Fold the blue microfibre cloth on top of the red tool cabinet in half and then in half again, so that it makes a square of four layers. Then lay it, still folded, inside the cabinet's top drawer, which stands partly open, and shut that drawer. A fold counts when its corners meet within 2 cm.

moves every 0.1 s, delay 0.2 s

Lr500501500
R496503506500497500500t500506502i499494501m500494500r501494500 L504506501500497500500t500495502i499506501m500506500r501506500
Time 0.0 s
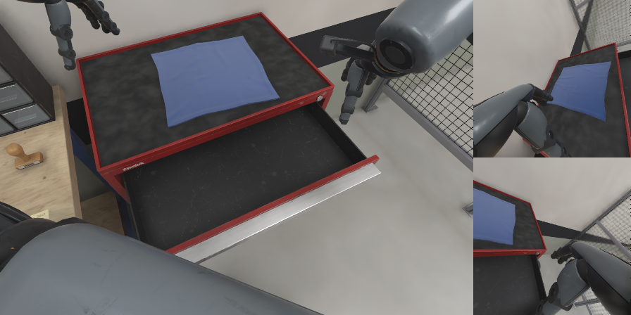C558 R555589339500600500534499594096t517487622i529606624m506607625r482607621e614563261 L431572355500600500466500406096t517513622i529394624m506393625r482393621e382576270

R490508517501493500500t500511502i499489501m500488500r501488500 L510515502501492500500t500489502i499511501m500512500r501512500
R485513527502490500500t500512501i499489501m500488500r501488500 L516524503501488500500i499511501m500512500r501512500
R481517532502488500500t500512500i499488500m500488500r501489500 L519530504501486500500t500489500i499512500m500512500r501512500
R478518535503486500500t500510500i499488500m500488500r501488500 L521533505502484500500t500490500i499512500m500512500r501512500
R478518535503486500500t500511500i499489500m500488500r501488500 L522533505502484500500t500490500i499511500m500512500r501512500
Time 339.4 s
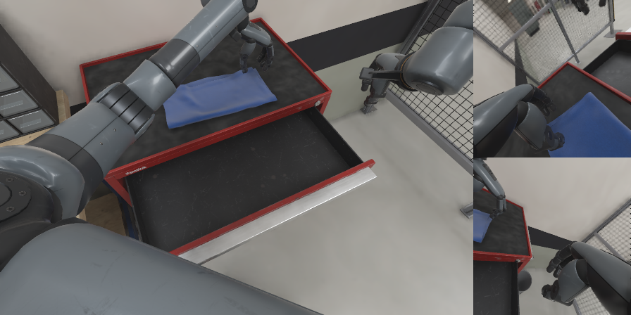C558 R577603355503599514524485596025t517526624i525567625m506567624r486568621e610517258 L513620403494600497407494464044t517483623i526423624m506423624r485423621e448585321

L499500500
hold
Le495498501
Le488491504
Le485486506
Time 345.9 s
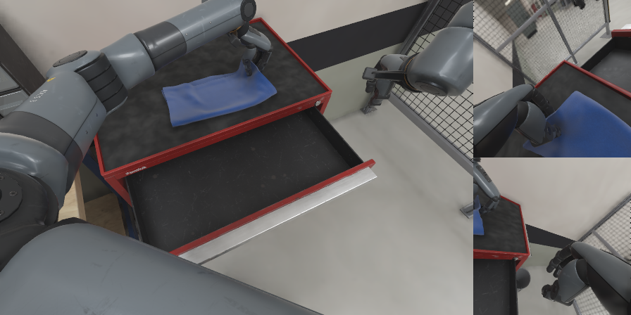C558 R578603354504599514526486596025t517526624i525567625m506567624r486568621e610517257 L513623402495600498406494466004t516470624i524450625m506451625r487453621e439572326

hold
hold
L500499499
L499497498
L493490497
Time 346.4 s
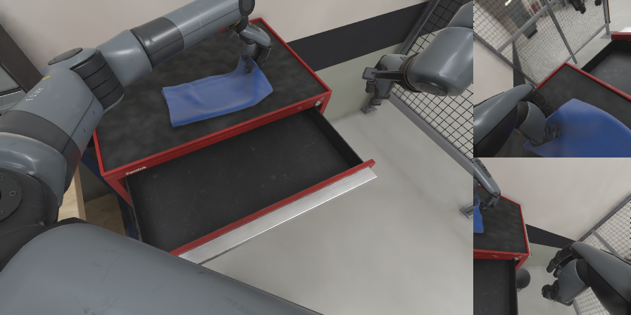C558 R578603354504599514526486596025t517526624i525567625m506567624r486568621e610517257 L513621402495600498406494466004t516470624i524450625m506451625r487453621e439571326

L487481495500500499500
L481474494
L476472491500500499500
L471475488
L467482486500500499500
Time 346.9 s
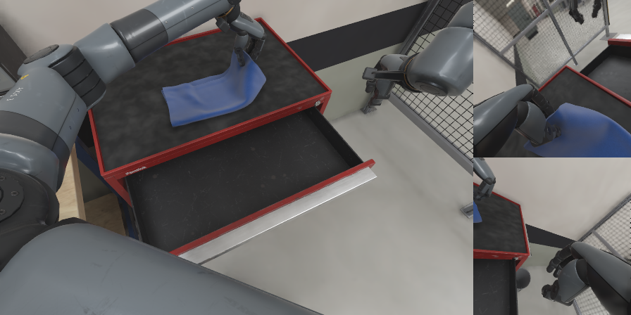C558 R578603354504599514526486596025t517526624i525567625m506567624r486568621e610517257 L506612400496600498406495466004t516470624i524449625m506451625r487453621e432570325

L464490485500499499500e463492484
L462496485500499499500
L462502485
L462508485499500499500
L465515486500500499500
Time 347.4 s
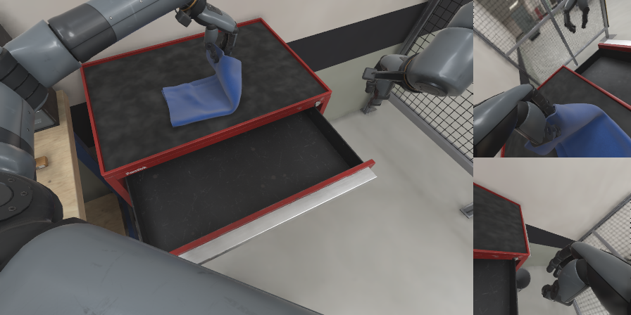C558 R578603354504599514526486596025t517526624i525567625m506567624r486568621e610517257 L488605392497600500406497465004t516470624i524449625m506451625r487453621e413566317

L468521488500500499500
L471525489
L474525490500500499500
L480523492500500499500
L484521494
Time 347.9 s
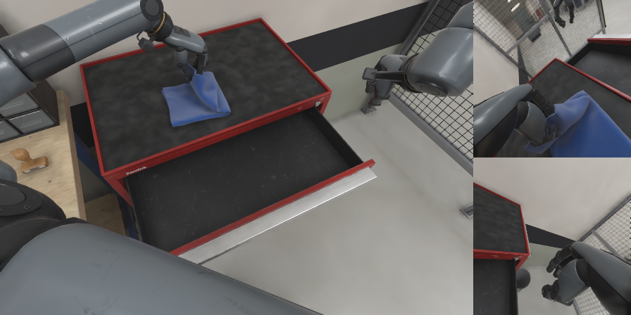C558 R578603354504599514526486596025t517526624i525567625m506567624r486568621e610517257 L470616385499600500406499465004t516470624i524449625m506451625r487453621e399565306

L488517496
L492513497
L496507498500500500500
hold
hold
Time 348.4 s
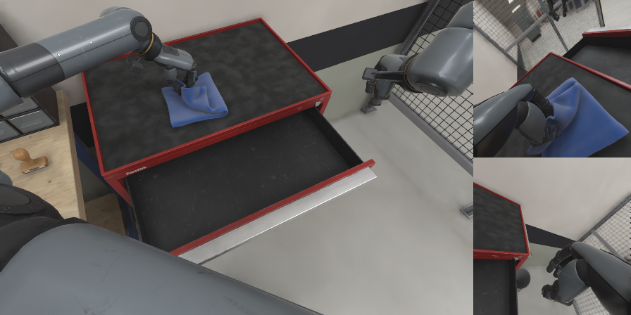C558 R578603354504599514526486596025t517526624i525567625m506567624r486568621e610517257 L463625382500600500406500465004t516470624i524449625m506451625r487453621e395566301

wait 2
Lt502482495i499509497m500506497r500499500
Lt502490497i500500499m500498499r499492501
Lt501506500i502481502m500485500r498476502
Lt501517500i503473500m500471499r497469500
Lt500520500i503474499m500473499
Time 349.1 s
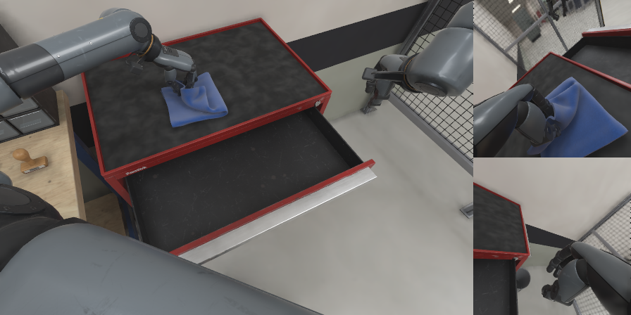C558 R578603354504599514526486596025t517526624i525567625m506567624r486568621e610517257 L463625382500600500406500465005t516469623i524448625m506448626r487448622e394566301

Lt500514500m500484499r499489498
Lm500493499r500495499
Lt500501500i500498500m500498500
hold
hold
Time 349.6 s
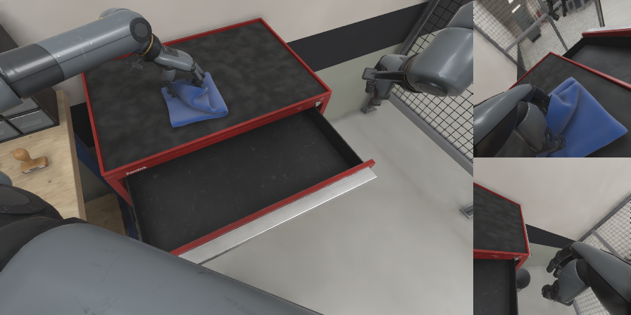C558 R578603354504599514526486596025t517526624i525567625m506567624r486568621e610517257 L463625382500600500406500465052t517488623i527419624m506419624r484420621e394566301

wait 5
L498500496
L496499492
L494499488e490488490
L491499484
L488499483
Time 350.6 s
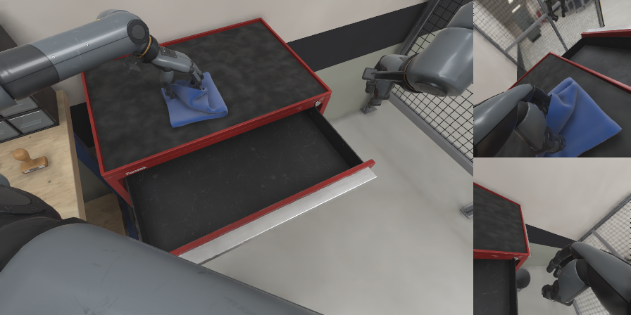C558 R578603354504599514526486596025t517526624i525567625m506567624r486568621e610517257 L462625380500600500406500465052t517488623i527419625m506419625r484419621e393565299

L486499484
L484499485
L483499486
L484498488
L485496491
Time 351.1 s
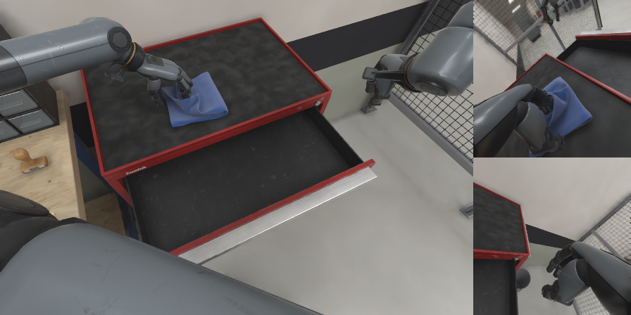C558 R578603355504599514526486596025t517526624i525567625m506567624r486568621e610517257 L455624372500600500406500465052t517488623i527419625m506419625r484419621e387556292

L489492494
L492488497
L496481500
L499476503500498500500
L499482505499487500500
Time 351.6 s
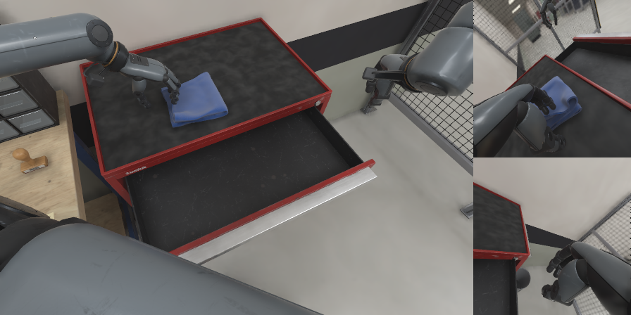C558 R578603354504599514526486596025t517526624i525567625m506567624r486568621e610517257 L448620368500600500406500465052t517488623i527419625m506419625r484419621e385548287

L498490507498476500500
L497495508497471500500
L496496510498469500500
L496497511498469500500
L496497510498469500500
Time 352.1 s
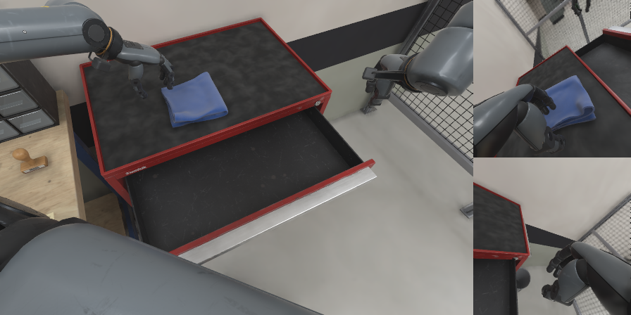C558 R578603355504599514526486596025t517526624i525567625m506567624r486568621e610517257 L447613372500600497425498434052t517488623i527419625m506419625r484419621e385537285

L496498510498469500500
L496499510498469500500
L497500511498469500500
L498501511498469500500
L498503511498469500500
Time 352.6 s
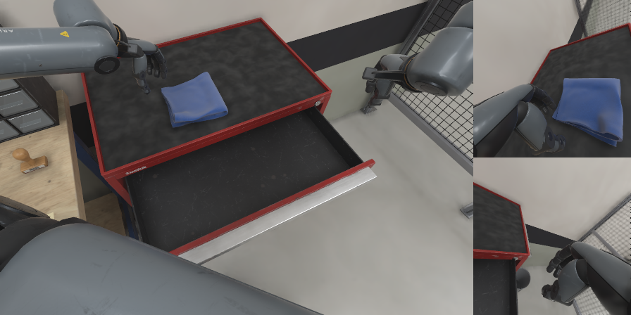C558 R578603355504599514526486596025t517526624i525567625m506567624r486568621e610517257 L445612377503600493474494404052t517488623i527419625m506419625r484419621e385538285

L499503511497469500500
L500504511497468500500
L501505511497468501500
L501506510497469501500
L501506510497469501500e520522523
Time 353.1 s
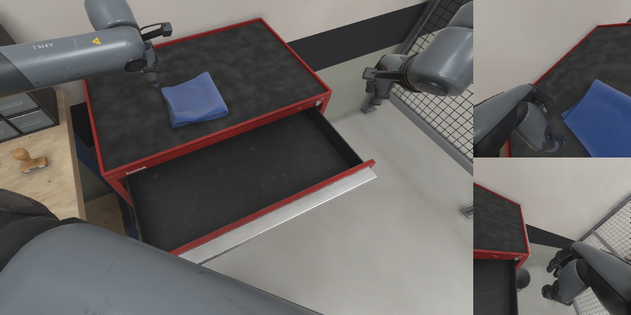C558 R578603354504599514526486596025t517526624i525567625m506567624r486568621e610517257 L444613383509599491533489406052t517488623i527419625m506419625r484419621e388555293

L501505510497469501500
L501504511498469501500
L501505510497469501500
L501505509497471500500
L501504505498482500500
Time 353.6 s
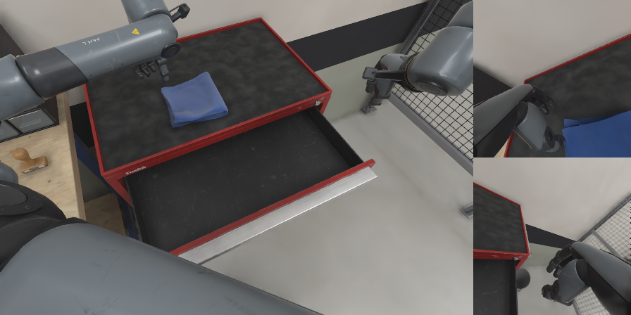C558 R578603354504599514526486596025t517526624i525567625m506567624r486568621e610517257 L444616389513599493579486441052t517487623i527419625m506419625r484419621e399568305

hold
hold
hold
hold
L502503496502500503500
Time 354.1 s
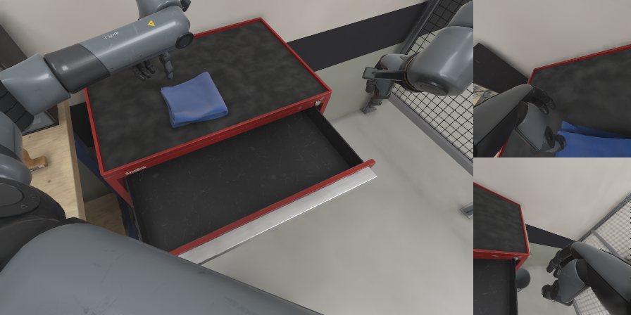C558 R578603355504599514526486596025t517526624i525567625m506567624r486568621e610517257 L445617391514599493590484460052t517487623i527419625m506419625r484419621e406572310

L504506492503500505500
L504507489503500507500
L504508488503500507500
L504509487503500507500
L504509488503500507500
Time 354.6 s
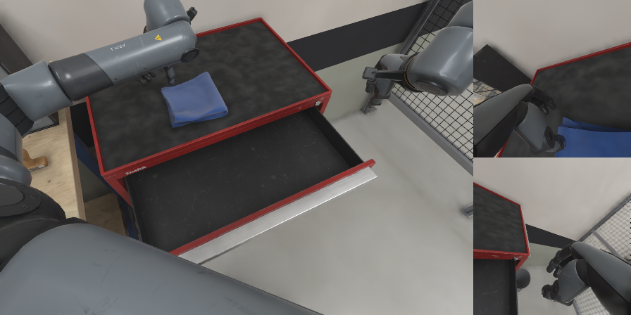C558 R578603354504599514526486596025t517526624i525567625m506567624r486568621e610517257 L446619388506600497591493459052t517487623i527419625m506419625r484419621e405573310

L504509491503501506500
L503511494502501505500
L501512497
L499511500e501501500
L498508504e501499501
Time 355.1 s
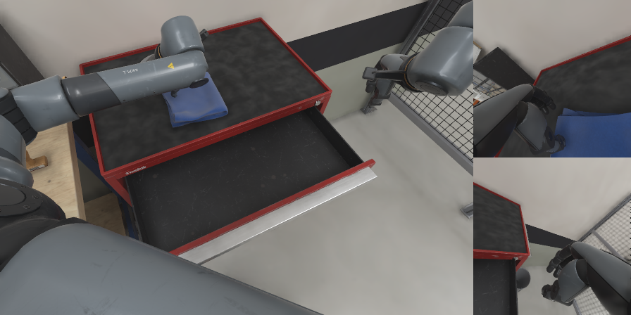C558 R578603354504599514526486596025t517526624i525567625m506567624r486568621e610517257 L447625383495600502591505459052t517488623i527419625m506419625r484419621e406576309

L497503507
L497501508
L497500508
L497500507
L498501505
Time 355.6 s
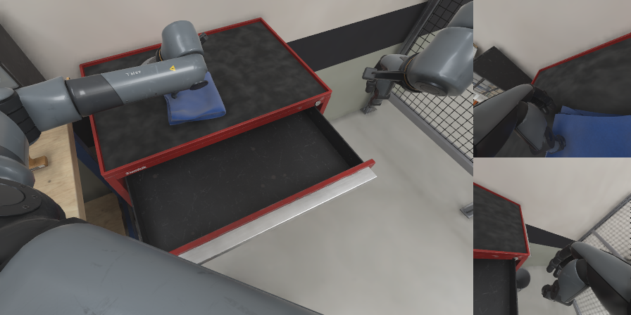C558 R578603354504599514526486596025t517526624i525567625m506567624r486568621e610517257 L446628386495600502591505459052t516488623i527419625m506419625r484419621e407576309

L499501503
hold
L500500500
hold
L500499500t501502500i500498500m500498500r500497500
L500492500t501507500i501494500m500494500r499494500
L500485501t501508500
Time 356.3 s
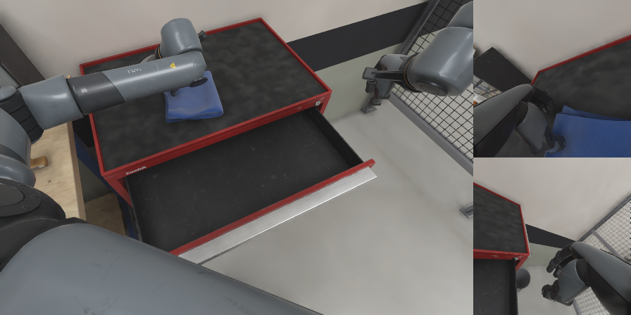C558 R578603355504599514526486596025t517526624i525567625m506567624r486568621e610517257 L445628388495600502591505459052t516488623i527419625m506419625r484419621e408576310

L500487503499506498500t500506500
L500494504497512496500t500501500
L500499505496514495500
L500501506496515495500
L501501506496516495500
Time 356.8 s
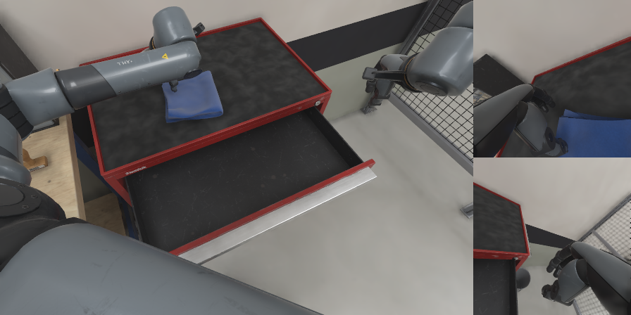C558 R578603355504599514526486596025t517526624i525567625m506567624r486568621e610517257 L445623389499600500586500448065t517495623i527413625m506413625r484413621e405573309

L501501506497515495500
L501501506497515495500e492490496
L500501505496514495500e494492497
L500500503498509497500e497495499
hold
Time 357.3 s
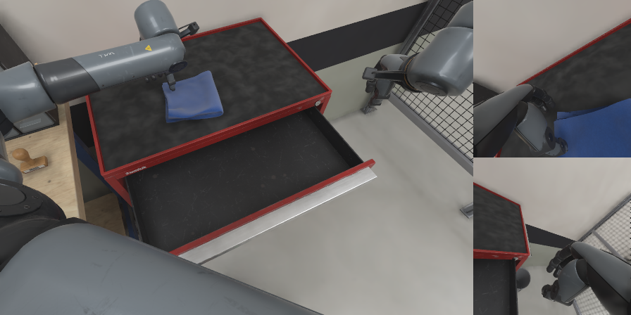C558 R578603354504599514526486596025t517526624i525567625m506567624r486568621e610517257 L446624392507599491567489426065t517494623i527413625m506413625r484413621e401569307

hold
hold
L501501500
L501504500
L502508500499500499500
L502510501
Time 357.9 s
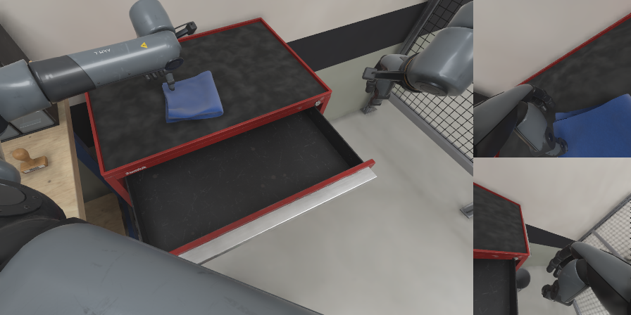C558 R578603354504599514526486596025t517526624i525567625m506567624r486568621e610517257 L446624393508599490562487423065t517494623i527413625m506413625r484413621e400568306

L502511501
L502510500
L502510499
L501507499
L500505499
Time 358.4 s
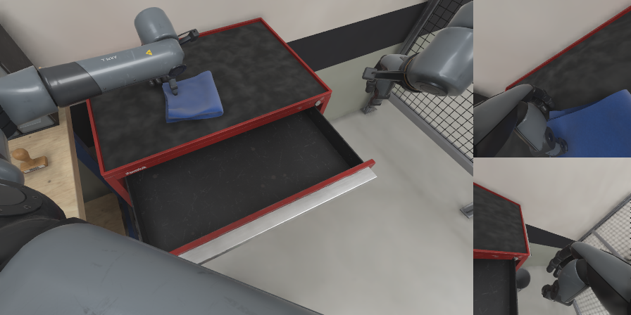C558 R578603354504599514526486596025t517526624i525567625m506567624r486568621e610517257 L448630393509599489562486423065t517494623i527413625m506413625r484413621e402571307

Lt500499500
hold
hold
L500505499500500500500t500494500i499506500m500505500r500505500
L500504499501500502500
L501503499501500502500r500505500
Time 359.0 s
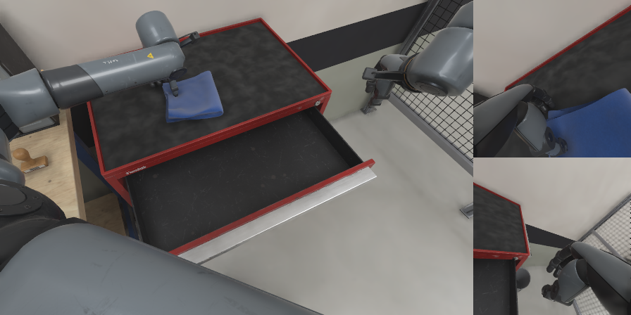C558 R578603355504599514526486596025t517526624i525567625m506567624r486568621e610517257 L448630393509599490562487423064t517494623i527413625m506413624r484413621e402572307

Lt500495500i499505500m500505500r500505500
L499503500t500495500i500505500m500505500r500505500
Lt500494500i500505500m500505500r500505500
Li500505500m500505500r500505500
L499503501500500500500i500505500m500505500r500505500
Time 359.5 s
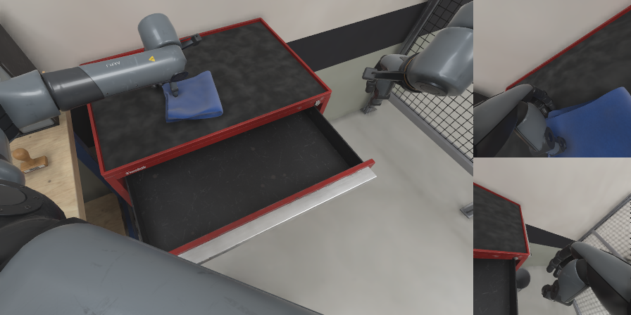C558 R578603355504599514526486596025t517526624i525567625m506567624r486568621e610517257 L448631393507599492563489423053t516491623i526422625m506421624r485421621e402572307

Lt501494500i500505500m500505500r500505500
L499503501499500500500t501499500i500504500m500505500r500505500
Li500505500m500505500r500505500
L498503501499500500500i500505500m500505500r500505500
L499503500499500499500i500505500m500505500r500505500
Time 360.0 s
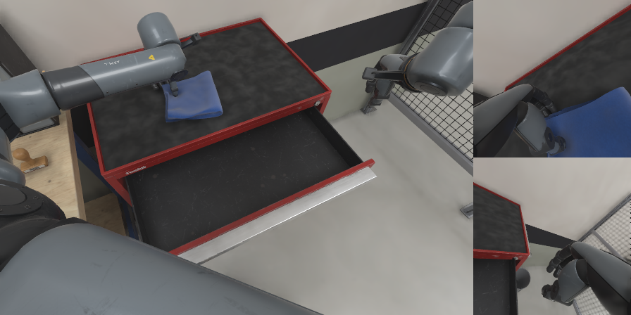C558 R578603355504599514526486596025t517526624i525567625m506567624r486568621e610517257 L448631393508599490562487423045t516490623i526429625m506428624r485429621e402572307

L499503500499500499500i500505500m500505500r500505500
L499503500498500499500i500505500m500505500r500505500
L499503500498500499500i500505500m500505500r500505500
L499503500498500499500i500505500m500505500r500505500
L499503500498500499500i500505500m500505500r500505500
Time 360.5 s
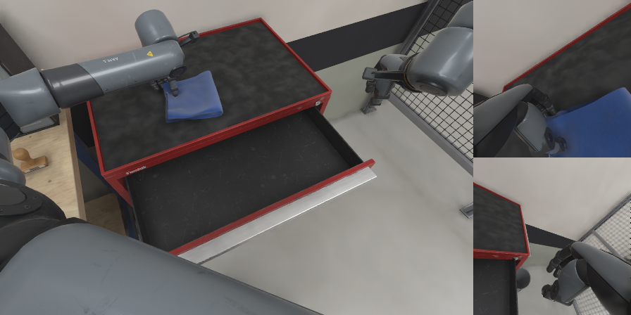C558 R578603355504599514526486596025t517526624i525567625m506567624r486568621e610517257 L448631393511599488562484423038t517491623i525436625m506436624r486437621e402572307

L500503500498500499500i500505500m500505500r500505500
L500503500498500499500i500505500m500505500r500505500
L500503500498500499500i500505500m500505500r500505500
L500503499i500505500m500505500r500505500
L500503499i500505500m500505500r500506500
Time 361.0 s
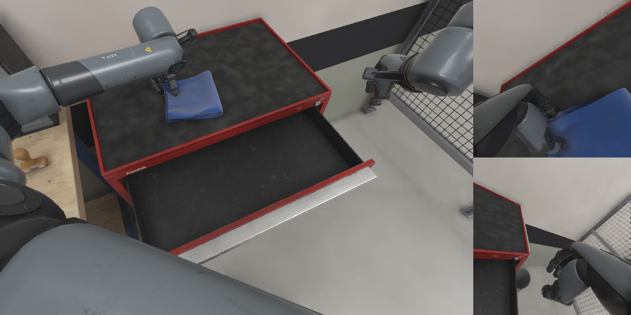C558 R578603355504599514526486596025t517526624i525567625m506567624r486568621e610517257 L448631393513598485562480424031t517491623i524444625m506444625r487444621e402572308

Li500505500m500505500r501506500
Li500505499m500505500
Lt501485499i500504498m500502498
Lt501476498i499508497m500504498
Lt502469495i499510496m500505497
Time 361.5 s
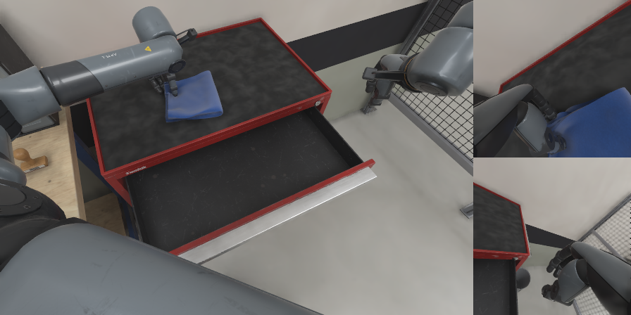C558 R578603355504599514526486596025t517526624i525567625m506567624r486568621e610517257 L448631393513598484561479424023t517490623i524451624m506451625r487452621e402572307

Lt502474495i499510496m500506498
Lt502476495i499511495m500507498
Lt502476494
Lt503475494m500506497
Lt503474494
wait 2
L498502500
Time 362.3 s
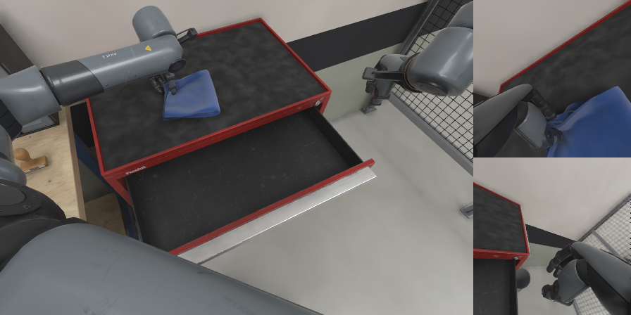C558 R578603355504599514526486596025t517526624i525567625m506567624r486568621e610517257 L448631393513598484561479424009t516478624i523453624m506453624r487452621e402572308

L499498500
L499493500
L500489500t502475493
L500487499
L500487498
L501489499
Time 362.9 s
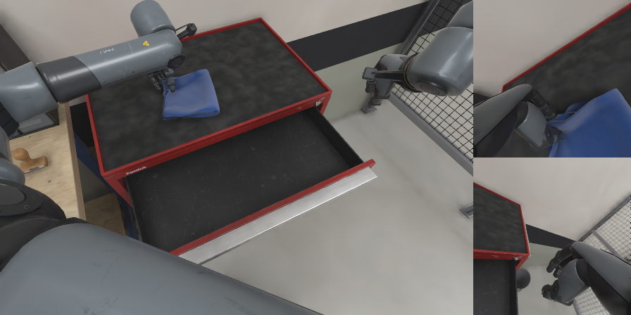C558 R578603354504599514526486596025t517526624i525567625m506567624r486568621e610517257 L448627392513598484562479424008t516477624i523453624m506452625r487452621e402571307

L501494500
hold
hold
L503491499498501504500
L506483498496502509500
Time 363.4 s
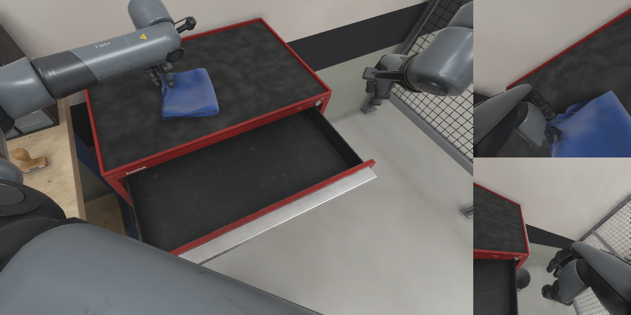C558 R578603354504599514526486596025t517526624i525567625m506567624r486568621e610517257 L448624392513598484562479424008t516477624i523453624m506452625r487452621e401569307

L510480498495502511500
L512480497494502512500
L513480497494502512500
L512483497495502511500
L507490498497501507500
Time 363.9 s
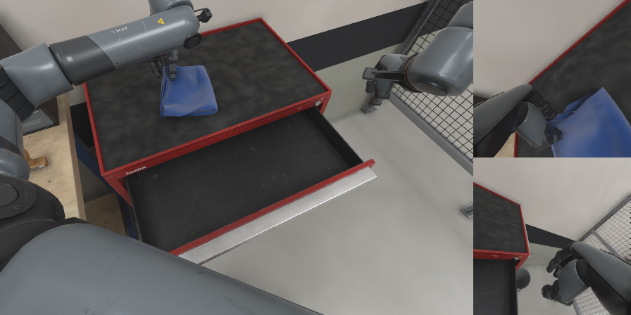C558 R578603354504599514526486596025t517526624i525567625m506567624r486568621e610517257 L452615391495597476562484423008t516477624i523453624m506452625r487452621e408568313

hold
L499500499
hold
hold
hold
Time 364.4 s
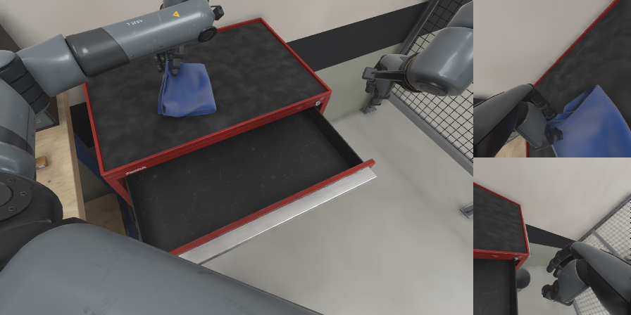C558 R578603355504599514526486596025t517526624i525567625m506567624r486568621e610517257 L454611390487595472563486423008t516477624i523453624m506452625r487452621e413567317

hold
R500498499 L500498500
R500493499e500493500 L500493500e499491500
R500487500e500487500 L500487500e499484500
R500482500e500482500 L500481499e499481500
R500478499e500480499 L500477499e500480500
